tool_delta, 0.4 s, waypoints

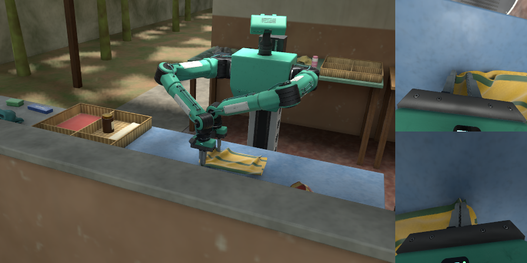R 46 885 1602, 0 100 0, -92 0 40, 2. L 115 888 1751, 5 100 -2, 92 -6 -40, 25. Base. Camera 903, 1 41 91, 100 -2 0

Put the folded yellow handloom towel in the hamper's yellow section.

R500500500500500500501 L499494503502500500504 B500500500
